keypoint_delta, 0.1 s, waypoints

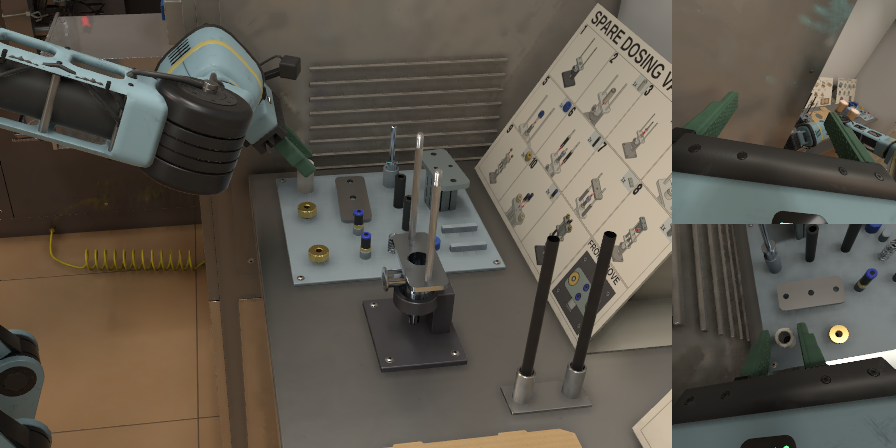R -37 595 1036, 62 78 8, 14 0 -99, 33. L -338 99 1235, 90 14 -40, -40 -7 -92, 110. Base. Camera 646, 1 56 83, 100 -2 0

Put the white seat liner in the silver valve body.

R499500500507498468498498533 B500500500
